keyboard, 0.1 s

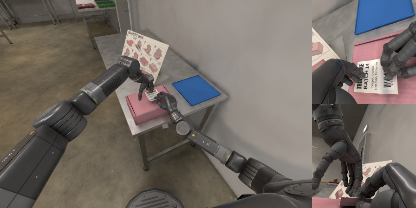R 7 499 492, -64 39 66, 10 -81 57, 0, tips 15 42 123, 24 50 125, 6 57 125, -10 43 56, -22 42 51. L -55 484 515, -8 99 -12, -57 -14 -81, 83, tips 15 2 124, 21 -96 126, 4 -96 125, -12 -96 122, -28 -96 107. Base. Head -12 46. Camera 1403, 0 74 67, 100 0 0

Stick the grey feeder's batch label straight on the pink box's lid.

L> d1 f6 w1
